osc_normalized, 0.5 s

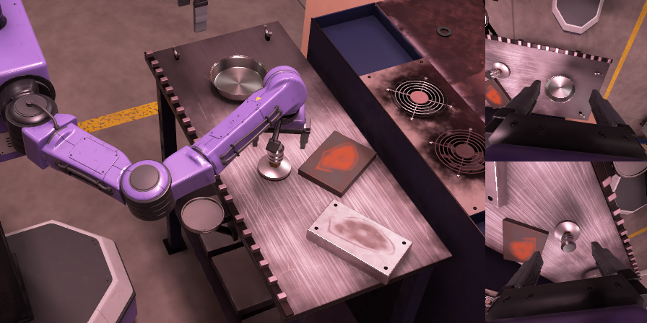R 566 -353 126, 12 23 -97, -90 44 0, 94. L 489 -26 264, 0 0 -100, 0 100 0, 94. Camera -9 -1384 1358, 29 61 -74, 92 -40 3

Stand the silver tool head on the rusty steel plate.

[0.009, 0.047, -0.096, 0.070, -0.028, -0.031, -1.00, 0.000, 0.000, 0.000, 0.000, 0.000, 0.000, -1.00]
